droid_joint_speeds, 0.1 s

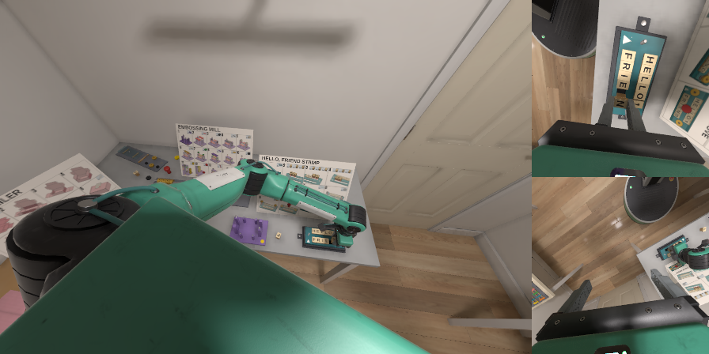R joints 48 77 -25 127 -83 114 -134, 407 -411 494, 0 0 -100, 0 100 0, 110. L joints 56 3 -96 77 58 -76 11, 488 -99 69, 1 0 -100, 93 36 1, 23. Torso joints 841. Base. Head 29 52. Camera 121 33 825, 54 30 -78, 48 -88 0

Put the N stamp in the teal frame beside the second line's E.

[0.00, 0.00, 0.00, 0.00, 0.00, 0.00, 0.00, 0.00, 0.00, 0.02, 0.00, 0.02, 0.00, 0.00, 0.00, 1.00, 0.000, 0.000, 0.000, 0.00, 0.00, 0.00]
